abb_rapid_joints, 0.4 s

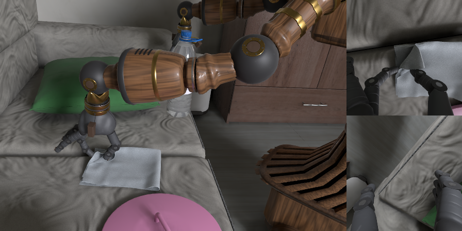R joints 55 -22 23 -12 -81 -70, 671 17 99, 0 0 -100, 0 100 0, 126, tips 0 -75 145, 23 74 147, 0 74 147, -23 74 147. L joints 14 47 55 53 -75 5, 475 640 32, 12 -8 -99, -85 -53 -6, 25, tips 0 22 145, 23 -102 129, 0 -20 147, -23 -102 129. Torso joints 489. Camera -64 1067 514, 52 -72 -46, -78 -61 9
T_ROB_R: MoveAbsJ [55.3,-21.7,23.4,-12.3,-80.9,-69.8], vmax, fine, tool0;
T_ROB_R: g_MoveTo 126.1;
T_ROB_R: Set_thumb [0.0,-75.3,145.1];
T_ROB_R: Set_index [23.0,73.6,146.7];
T_ROB_R: Set_middle [0.0,73.6,146.7];
T_ROB_R: Set_ring [-23.0,73.6,146.7];
T_ROB_L: MoveAbsJ [13.6,46.8,55.0,53.4,-75.1,5.0], vmax, fine, tool0;
T_ROB_L: g_MoveTo 24.6;
T_ROB_L: Set_thumb [0.0,22.0,145.1];
T_ROB_L: Set_index [23.0,-102.3,128.9];
T_ROB_L: Set_middle [0.0,-20.4,146.7];
T_ROB_L: Set_ring [-23.0,-102.3,129.0];
Set_torso [488.7];

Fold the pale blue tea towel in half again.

T_ROB_R: MoveAbsJ [55.4,-21.8,23.3,-12.3,-80.9,-69.8], vmax, fine, tool0;
T_ROB_L: MoveAbsJ [10.4,47.0,59.8,54.7,-68.1,0.6], vmax, fine, tool0;
T_ROB_L: Set_thumb [0.0,22.0,145.0];
T_ROB_L: Set_index [23.0,-102.1,129.2];
T_ROB_L: Set_middle [0.0,-20.3,146.8];
T_ROB_L: Set_ring [-23.0,-102.2,129.4];
